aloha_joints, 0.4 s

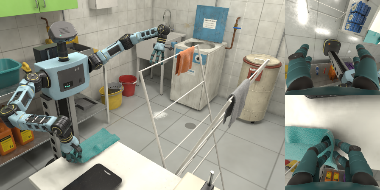R joints 71 55 -64 80 87 -94 112, 536 -321 888, 0 18 -98, 0 -98 -18, 0, tips 18 -7 133, 19 10 133, -19 7 132, -19 -11 134. L joints 143 57 -129 54 -52 111 -78, 468 449 1155, 3 -33 -94, 22 -92 33, 112, tips 19 66 131, 19 -66 131, -19 -66 131, -19 66 131. Torso joints 633. Camera 1311 -775 1701, -54 69 -48, 78 63 2
[2.494, 0.988, -2.256, 0.945, -0.902, 1.944, -1.363, 1.00, 0.019, 0.066, 0.131, 0.019, -0.066, 0.131, -0.019, -0.066, 0.131, -0.019, 0.066, 0.131, 1.235, 0.957, -1.124, 1.388, 1.516, -1.632, 1.962, 0.00, 0.018, -0.007, 0.133, 0.019, 0.010, 0.133, -0.019, 0.007, 0.132, -0.019, -0.011, 0.134, 0.633]

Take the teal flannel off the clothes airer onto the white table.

[2.494, 0.987, -2.256, 0.945, -0.902, 1.944, -1.363, 1.00, 0.019, 0.066, 0.131, 0.019, -0.066, 0.131, -0.019, -0.066, 0.131, -0.019, 0.066, 0.131, 1.234, 0.960, -1.123, 1.378, 1.513, -1.634, 1.950, 0.00, 0.019, 0.010, 0.125, 0.019, -0.012, 0.122, -0.019, -0.012, 0.122, -0.019, 0.012, 0.122, 0.633]
